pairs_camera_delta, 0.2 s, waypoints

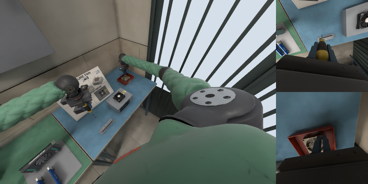R -158 -224 1120, 0 64 77, 58 -63 52, 8. L -321 97 583, 0 63 77, 91 -33 27, 29. Base. Head -38 50. Camera 773, 0 -64 -77

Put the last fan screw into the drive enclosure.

R: position x=+0 y=-5 z=-6 grip=-3 | L: position x=+0 y=+0 z=+0 grip=-29 | base forward=+0 left=+0 turn_left=+0.0
